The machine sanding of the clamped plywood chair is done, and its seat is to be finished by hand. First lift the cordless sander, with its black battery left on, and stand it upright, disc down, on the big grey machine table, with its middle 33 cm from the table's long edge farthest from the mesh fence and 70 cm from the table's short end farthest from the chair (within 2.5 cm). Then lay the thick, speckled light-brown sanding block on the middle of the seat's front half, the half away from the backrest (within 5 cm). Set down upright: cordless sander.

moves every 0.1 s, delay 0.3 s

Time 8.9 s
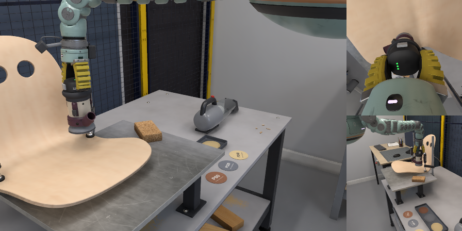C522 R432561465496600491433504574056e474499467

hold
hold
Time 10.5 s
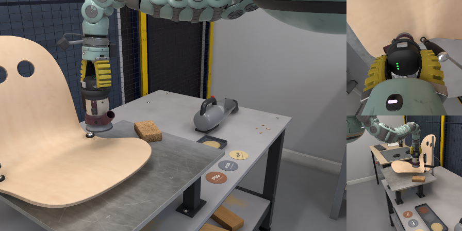C522 R449561466494599491433503574056e491510463

R519500516e506507486
R525501523501500499500e507509490
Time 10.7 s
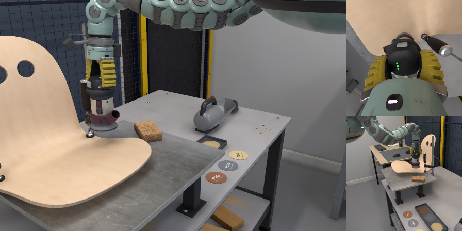C522 R452562467495599490433504574056e493512459

R525501531
R522501535502500500500
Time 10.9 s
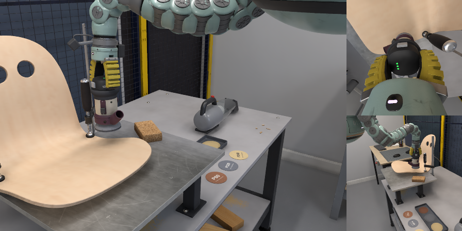C522 R454562468494599490433503574056e494513456

R518500539
R517499542
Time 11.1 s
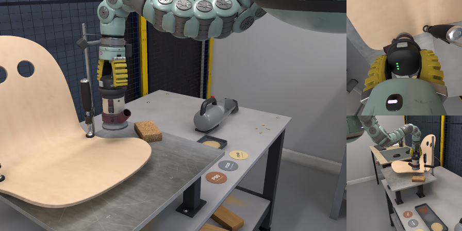C522 R461562475495599491433503574056e495516455

R517499543
R516498542501500500500
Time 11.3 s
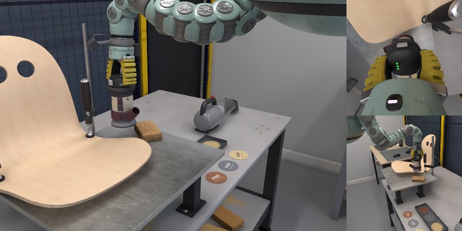C522 R465563482494599491433502574056e497517459

R516499542
R516498542501500501500
